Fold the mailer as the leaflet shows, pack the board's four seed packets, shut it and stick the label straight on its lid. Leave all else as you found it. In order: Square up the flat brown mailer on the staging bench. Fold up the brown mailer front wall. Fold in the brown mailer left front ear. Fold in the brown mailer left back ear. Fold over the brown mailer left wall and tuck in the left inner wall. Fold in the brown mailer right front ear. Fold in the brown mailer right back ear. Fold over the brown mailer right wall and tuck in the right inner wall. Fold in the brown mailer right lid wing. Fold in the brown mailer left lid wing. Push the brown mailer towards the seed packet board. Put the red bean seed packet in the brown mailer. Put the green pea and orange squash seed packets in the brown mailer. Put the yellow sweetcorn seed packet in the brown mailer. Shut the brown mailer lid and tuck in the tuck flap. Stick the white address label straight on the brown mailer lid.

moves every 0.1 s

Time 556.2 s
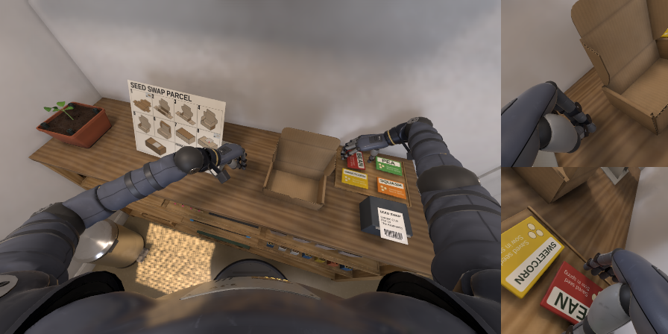C556 R620654363502600506402501522094t516492624i521601625m504602626r487602622l472599605e610585292 L498633338529595508439525425000t512450621i521453624m505447625r487450621l472447609e398600278 E500556

hold
hold
hold
R500501500
R500502500
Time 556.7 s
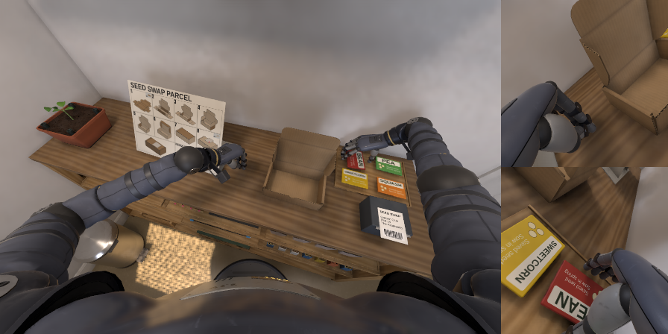C556 R620654363503600506402501522094t516492624i521601625m504602626r487602622l472599605e609585292 L498633338529595508439525425000t512450621i521453624m505447625r487450621l472447609e398600278 E500556

R499502500
R500502499
R500503499
hold
R500502500
